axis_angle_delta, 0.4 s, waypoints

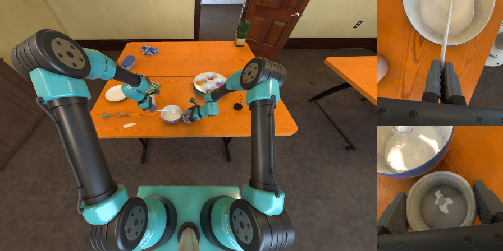R 624 5 40, 25 78 -58, 95 -31 0, 89. L 606 234 118, 5 -40 -92, -99 -14 1, 6. Camera 42 0 750, 57 0 -82, 0 -100 0

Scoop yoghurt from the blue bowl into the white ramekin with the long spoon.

right position: 0.0 0.0 0.0; gripper: 7.9
left position: 0.0 0.2 -0.5; rotation: -0.99 -0.16 -0.02 4.1; gripper: 0.0
